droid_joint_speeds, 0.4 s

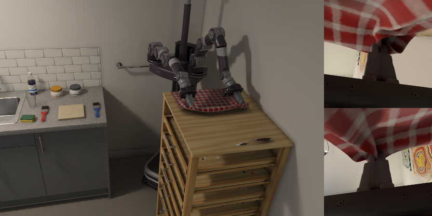R joints -50 82 -9 26 -10 16 10, 585 417 435, 62 67 -40, -73 68 0, 2. L joints 57 20 17 116 0 -39 0, 355 646 432, 50 77 -40, -84 54 0, 2. Torso joints 982. Camera 1979 1026 1334, -74 -43 -52, -53 85 5

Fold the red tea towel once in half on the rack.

[0.01, 0.04, -0.02, -0.03, 0.10, -0.01, -0.11, 1.00, 0.00, 0.02, 0.00, -0.02, 0.01, 0.01, 0.00, 1.00, 0.000]
